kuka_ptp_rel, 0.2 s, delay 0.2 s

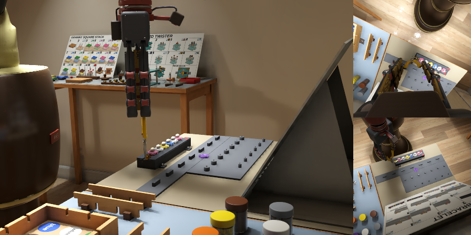R joints 29 10 37 96 0 37 142, 485 -249 143, 0 1 -100, -14 99 1, 58. Torso joints 255. Camera 636 -1063 287, -9 97 -21, 100 9 -2

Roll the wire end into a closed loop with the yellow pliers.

PTP_REL {A1 0.20, A2 0.15, A3 -0.07, A4 -0.17, A5 -0.12, A6 0.17, A7 -14.07}
GRIP(57.9)
